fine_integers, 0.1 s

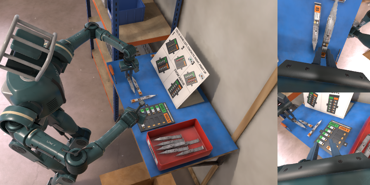R 541 74 137, 19 72 -66, 97 -26 0, 36. L 415 376 64, 0 0 -100, -88 -47 0, 16. Base. Camera 614 -767 1378, -7 61 -79, 98 18 6
54120,7386,13657,-19696,-15080,-8879,3557,41462,37597,6375,26913,-16195,-43,1550,0,0,0

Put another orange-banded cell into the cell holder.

54151,7373,13636,-19690,-15077,-8872,3557,44054,34163,6967,26329,-17142,-53,0,3,26,2
